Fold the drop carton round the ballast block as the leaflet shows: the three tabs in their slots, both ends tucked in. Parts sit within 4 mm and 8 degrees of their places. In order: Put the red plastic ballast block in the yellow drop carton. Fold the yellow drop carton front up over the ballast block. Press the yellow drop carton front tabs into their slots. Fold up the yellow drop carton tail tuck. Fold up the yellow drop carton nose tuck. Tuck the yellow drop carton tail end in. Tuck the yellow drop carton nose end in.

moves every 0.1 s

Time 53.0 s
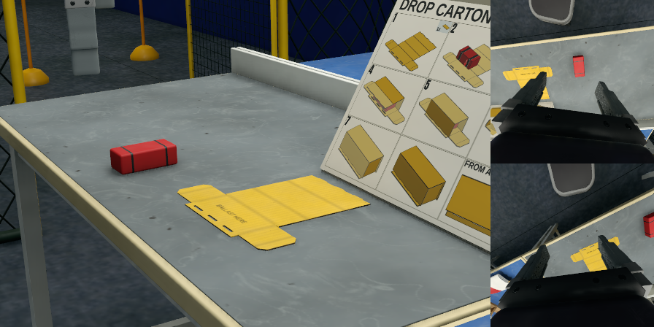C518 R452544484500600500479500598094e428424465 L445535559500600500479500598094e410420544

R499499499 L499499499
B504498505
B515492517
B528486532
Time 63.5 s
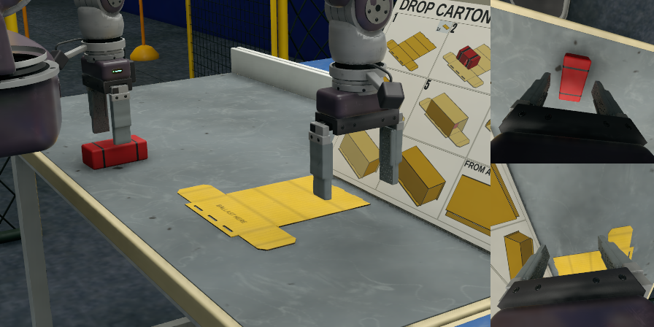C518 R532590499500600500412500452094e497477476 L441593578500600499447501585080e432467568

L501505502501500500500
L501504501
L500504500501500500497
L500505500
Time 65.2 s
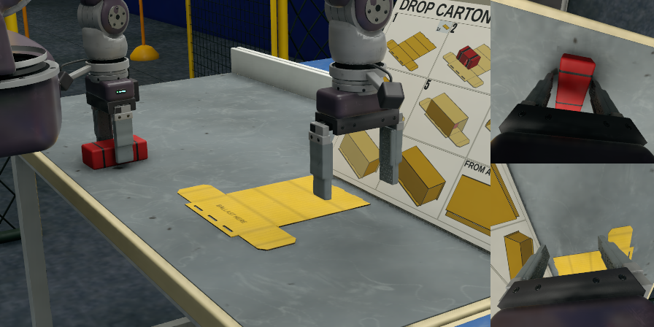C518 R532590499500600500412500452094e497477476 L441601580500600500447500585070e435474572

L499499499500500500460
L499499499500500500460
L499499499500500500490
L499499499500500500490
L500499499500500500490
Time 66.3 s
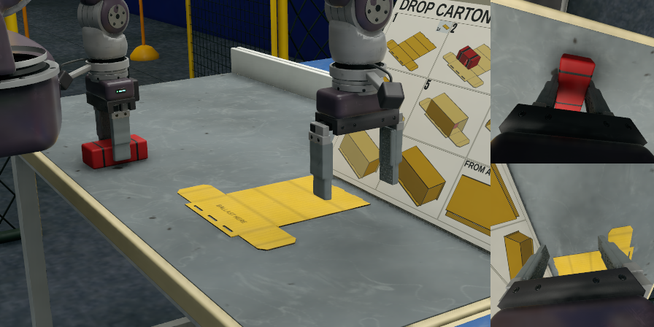C518 R532590499500600500412500452094e497477476 L441600579500600500449500586050e435473571

L502482495500509500500
L503485492500510500500
L506488491500511499500
L508492488500512500500
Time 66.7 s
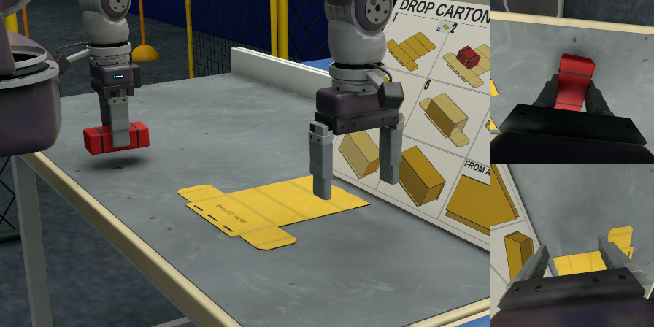C518 R532590499500600500412500452094e497477476 L443594577500600500463500593050e435468567

L511494483500513500500
L514494479500514500500
L517495477500515500500
L519496475500515500500
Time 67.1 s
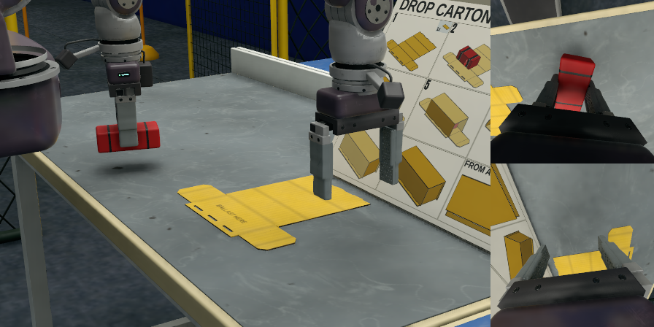C518 R532590499500600500412500452094e497477476 L450592569500600500484500599050e440466560

L522496472500516499500
L523495470500516499500
L523496468500516500500
L523497468499516500500
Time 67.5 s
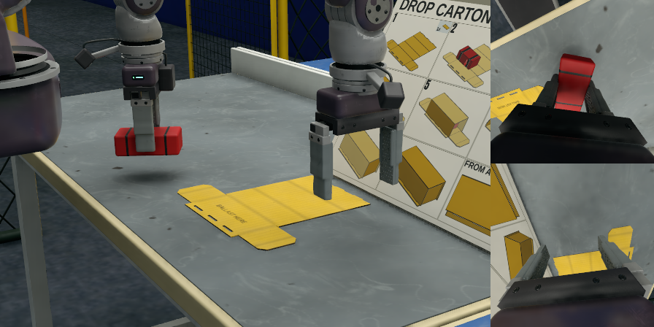C518 R532590499500600500412500452094e497477476 L460591557500600501508499600050e447465549

L521497470499516500500
L519498472500516499500
L519499473500516499500
L519499474499516500500
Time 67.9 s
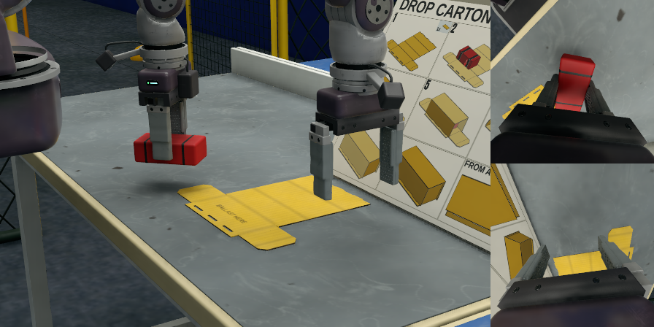C518 R532590499500600500412500452094e497477476 L469590544500600501532499595050e452465539

L519499474499517500500
L520500473500517499500
L519501471500517499500
L519502471499517500500
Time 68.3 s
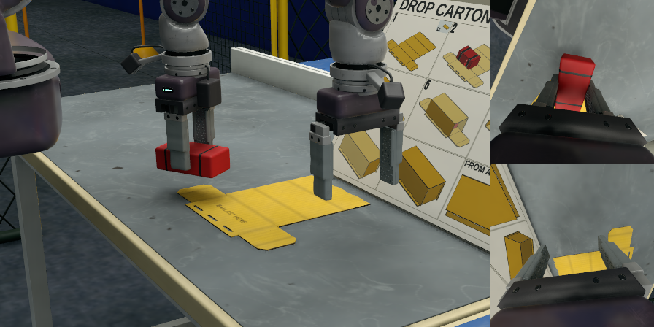C518 R532590499500600500412500452094e497477476 L478591533500600501556500583050e456467529

L518502472499517500500
L517503474499516499500
L515503477500515499500
L513503480500514500500
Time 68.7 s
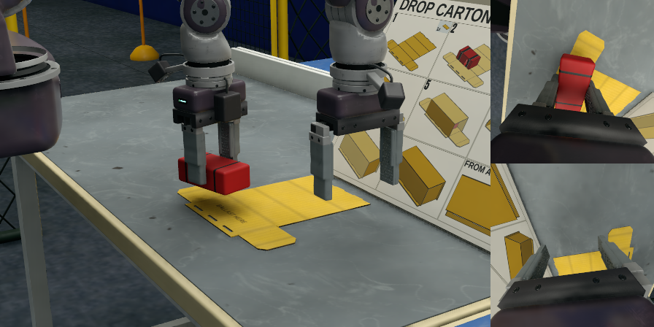C518 R532590499500600500412500452094e497477476 L486593522500600500574500567050e459471521

L511503483499512500500
L508503486499510499500
L506504490500509499500
L504505492500508499500
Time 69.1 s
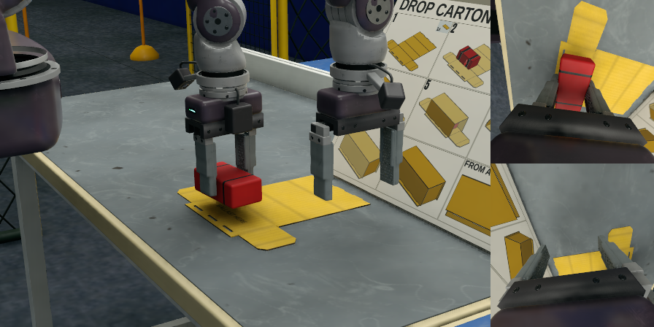C518 R532590499500600500412500452094e497477476 L490595516500600500583500555050e461474517

L503505494500506500500
L502504496500504500500
hold
L499500500
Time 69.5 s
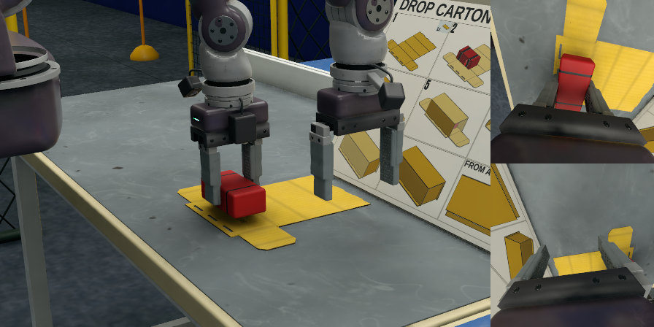C518 R532590499500600500412500452094e497477476 L492597514500600500588500548050e462476516

hold
hold
L499498500
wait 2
L499499500
L498501500
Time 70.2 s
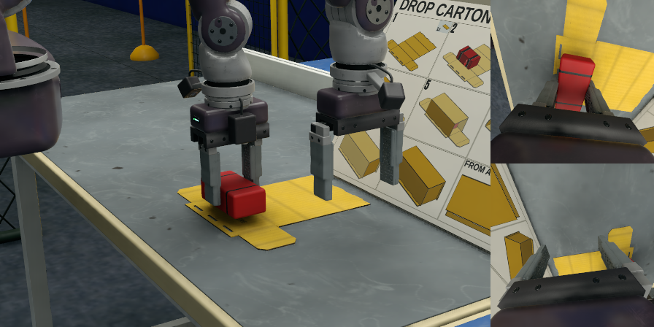C518 R532590499500600500412500452094e497477476 L492597514500600500588500548050e462477516

L498502501
L498503501
L498502501
L499501500
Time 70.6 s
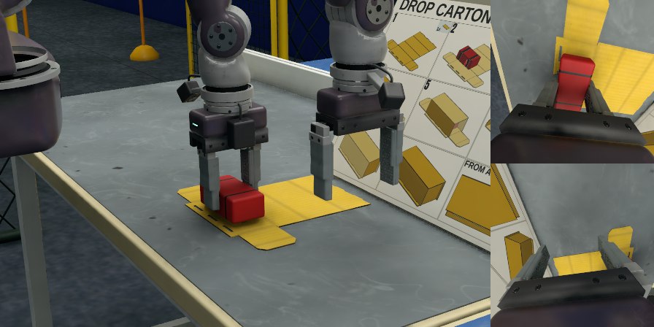C518 R532590499500600500412500452094e497477476 L491599514500600500588500548050e463478516

L499500500
L498500500
L498500500
L499501500
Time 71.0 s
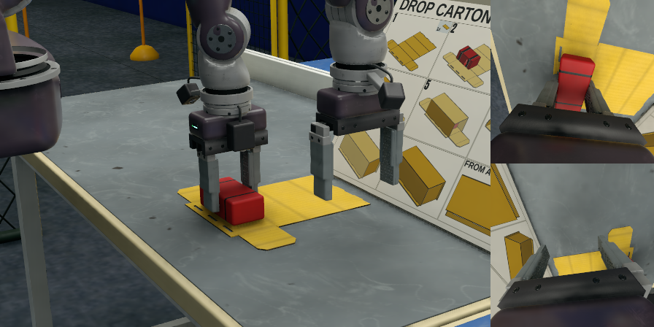C518 R532590499500600500412500452094e497477476 L491600514500600500588500548050e463478516

hold
L499500500
L499500500
L499501500
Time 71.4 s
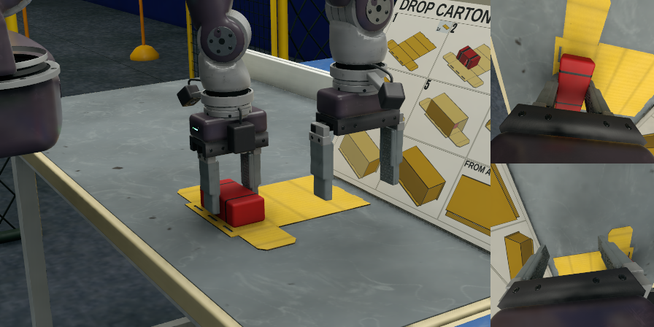C518 R532590499500600500412500452094e497477476 L491601514500600500588500548050e463479516

L499502500
L499498500
hold
hold
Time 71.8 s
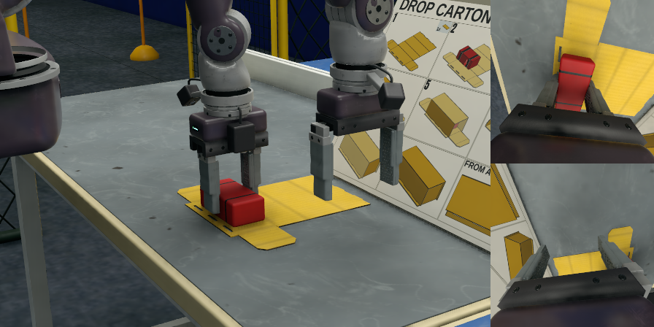C518 R532590499499600500412500452094e497477476 L491600514500600500588500548050e463479516

hold
hold
hold
L499500500500500500517
hold
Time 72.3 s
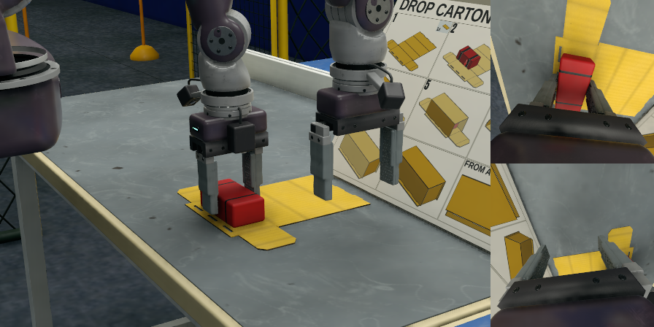C518 R532590499500600500412500452094e497477476 L491600514500600500588500548055e463479516

hold
hold
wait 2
L495497507497500498500
L491495514494500497500
